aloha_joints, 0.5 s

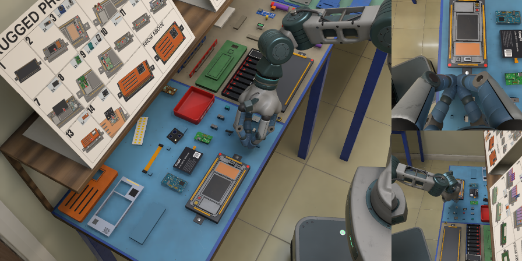R joints 106 -84 22 100 -47 47 85, 434 -131 67, 20 45 -87, 40 -85 -35, 3, tips 0 -10 158, 10 0 158, 0 11 158, -11 0 158. Torso joints 483. Base. Camera 434 551 1061, 12 -58 -81, -99 -10 -8
[1.854, -1.469, 0.387, 1.737, -0.814, 0.820, 1.484, 0.02, 0.000, -0.010, 0.158, 0.010, 0.000, 0.158, 0.000, 0.011, 0.158, -0.011, 0.000, 0.158, 0.483, 0.000, 0.000, 0.000]

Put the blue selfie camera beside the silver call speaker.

[1.811, -1.590, 0.427, 1.722, -0.721, 0.737, 1.548, 0.00, 0.000, -0.003, 0.154, -0.001, 0.000, 0.153, 0.000, 0.001, 0.152, 0.000, 0.000, 0.152, 0.482, 0.000, 0.000, 0.000]
